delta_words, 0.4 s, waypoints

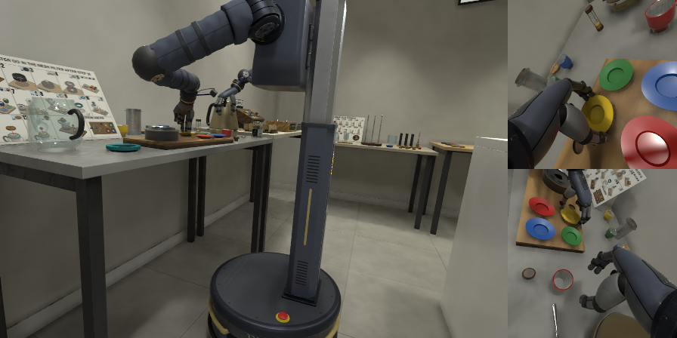R -145 -3 1463, 0 100 0, -87 0 -50, 51, tips 15 14 124, 24 79 125, 6 80 125, -10 40 66, -22 39 59. L -289 87 1227, -2 100 0, 43 1 -90, 73, tips 15 -3 125, 24 -91 125, 6 -90 125, -10 -42 56, -22 -42 51. Base. Camera 931, 1 19 98, 100 -7 0

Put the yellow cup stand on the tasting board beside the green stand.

R right 0 open 1t500500500i500500500m500500500r500500500l500500500 L down 4 close 15t500488500i500505500m500507499r500500500l501501501
